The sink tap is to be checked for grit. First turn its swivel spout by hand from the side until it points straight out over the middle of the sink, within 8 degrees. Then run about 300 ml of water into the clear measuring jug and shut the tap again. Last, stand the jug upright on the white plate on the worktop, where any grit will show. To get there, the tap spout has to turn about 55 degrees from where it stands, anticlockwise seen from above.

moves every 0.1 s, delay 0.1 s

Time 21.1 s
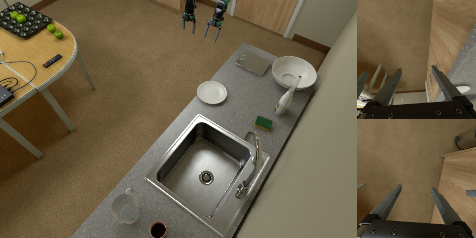C557 R522799654500600500581500441080e525695697 L560798626472588461581500441080e611719694

hold
R496503498498500501500 L499501500500501501500
R490507495494499502497 L498501501500502504496
R480512491489499504500 L496501501499503508500
R471517487483498506496 L493500501498504512496
R465519486479497508500 L491498500496504514500
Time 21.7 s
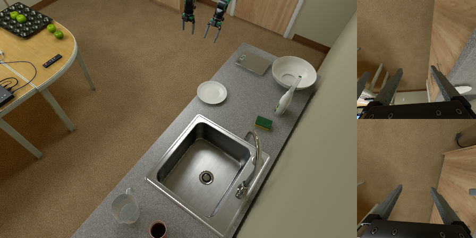C557 R520800652499600495581499441077e525696699 L560798626468587462580502440076e611719695

R464517487476496509500 L489496498493504516500
R465513489475495509500 L490493497491502517500
R468509493475494509497 L491491495489500517495
R472504497474494509507 L492490495488497516500
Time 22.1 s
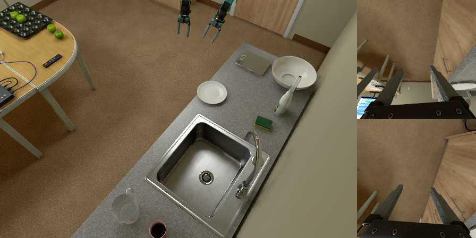C557 R509806649491596473583492445075e522705709 L557797626453578459576512436072e612719697

R476499501474494509500 L493489494487494514497
R480493505474495509500 L496490495487490512500
R483487509474496509496 L497491496488488510497
R486483510477497509500 L497492496490487508500
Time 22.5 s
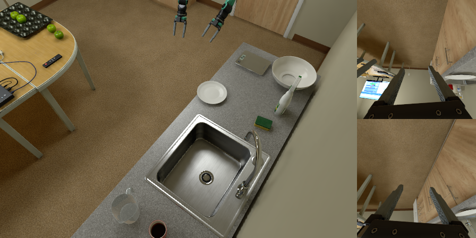C557 R502806648486585449587486454072e522712723 L554794624444564448576516437064e613718699

R489481510480499508500 L498495497493488504500
R492480508483500508507 L499499499496489501500
R494480507485501507500e508507528 L498499499497490500497e501501495
R495481507487502507500e508507526 L495496497497490499500
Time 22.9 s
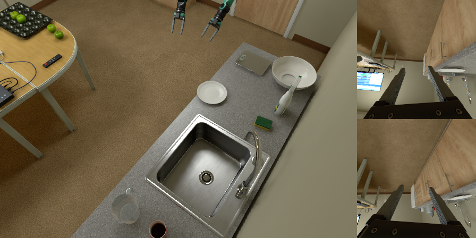C557 R498801651481570431590484459068e524717736 L553793623447555435583515446061e615718699

R496480505488501507500 L493496497498490498500
R497480505489502507500 L492496497500490497500
R498479504490502507496 L491496497501491497497
R499473506488503509500 L486492497502489496500
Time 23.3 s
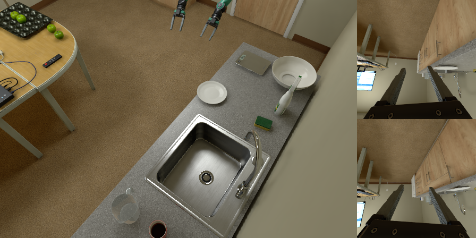C557 R497795653475559423590485460068e526718743 L552791622455553428588513455058e614718697

R500463508486505512495 L478485496504486495497
R501451511484507516500 L469478497509484493500
R502444515484509518500 L463472501514484491497
R503438519484510518500 L458466505519488491500
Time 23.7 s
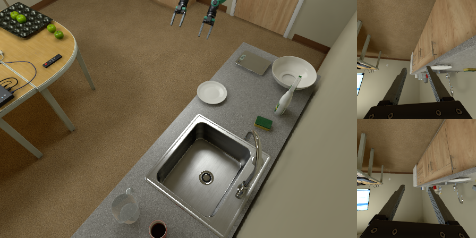C557 R497785654467544416590489458063e529719751 L546787620468557425594510467052e610719693

R505432521483509518497 L455460508523493491500
R506434521484508516500 L458458508523499493500
R506442519485507513500 L464460507520503495500
R504457514488505509500 L476469504514504497500
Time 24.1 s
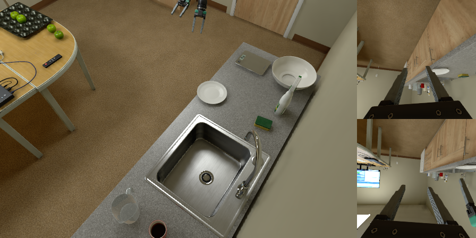C557 R498766660452522415587498451060e530718763 L533776622481574435598507479049e598717688

R503474508 L486481502508503499503
hold
hold
L500499499501500500496
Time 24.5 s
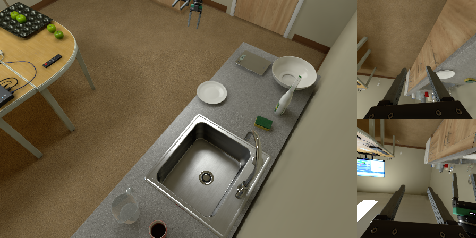C557 R499756664447510416585500447060e528717767 L527768623481582445597507477052e592716684

hold
L500500500500500500500
R500500500 L500500500
hold
